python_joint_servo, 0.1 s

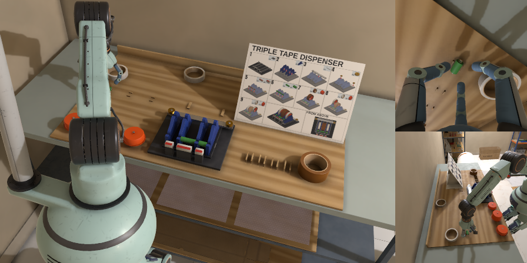R joints -28 53 69 -5 51 29, 535 300 42, 0 0 -100, 100 4 0, 48, tips 0 -32 146, 28 16 146, -28 16 146. Torso joints 280. Base. Camera -612 -445 1035, 69 21 -69, 32 -95 3
arm.servo_j([-0.495, 0.924, 1.212, -0.087, 0.889, 0.506])
arm.gripper.move(0.048)
arm.move_thumb(0.000, -0.032, 0.146)
arm.move_index(0.028, 0.016, 0.146)
arm.move_middle(-0.028, 0.016, 0.146)
torso.move(0.280)
base.move(0.000, 0.000, 0.000)

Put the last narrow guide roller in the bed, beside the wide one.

arm.servo_j([-0.494, 0.929, 1.212, -0.088, 0.884, 0.507])
arm.move_index(0.028, 0.017, 0.146)
